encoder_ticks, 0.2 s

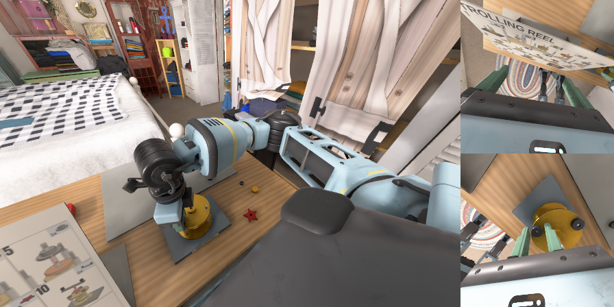R joints 110 31 -83 117 -94 95 29, 420 -95 107, 1 1 -100, 83 -55 0, 30. L joints 4 138 40 105 133 -86 40, 436 283 338, 0 0 -100, 0 -100 0, 110. Torso joints 407. Base. Head -42 39. Camera 177 -57 503, 58 -52 -63, -66 -75 0
3300,2403,1099,3376,979,3129,2372,30,2090,3612,2507,3242,3565,1073,2499,110,407,0,0,2048,1575,2492

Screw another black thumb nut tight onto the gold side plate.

3307,2404,1091,3376,982,3122,2050,30,2090,3612,2507,3242,3565,1073,2499,110,407,0,0,2048,1574,2492
